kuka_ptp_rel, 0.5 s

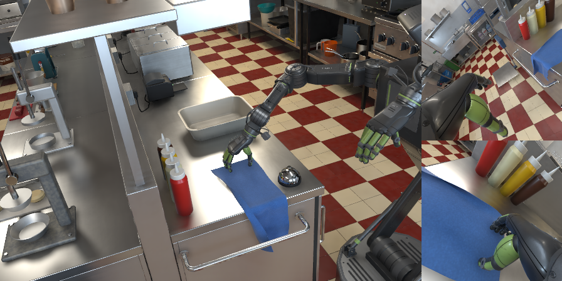R joints 87 41 -101 77 61 -50 51, 644 -248 915, 1 -1 -100, 100 -3 1, 71, tips 17 3 124, 21 89 126, 4 89 125, -13 90 121, -27 89 109. L joints 124 63 -82 113 91 -96 50, 422 271 1231, 0 0 -100, -100 0 0, 96, tips 15 12 123, 21 -106 124, 4 -106 125, -13 -107 122, -28 -104 102. Torso joints 430. Camera 1050 969 1836, -20 -83 -52, -94 31 -12

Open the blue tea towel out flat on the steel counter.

R: PTP_REL {A1 -1.11, A2 5.69, A3 1.60, A4 -3.07, A5 6.35, A6 4.09, A7 -12.20}
R: GRIP(70.1)
R: SET_thumb({thumb_x -1.6, thumb_y 1.0, thumb_z 0.3})
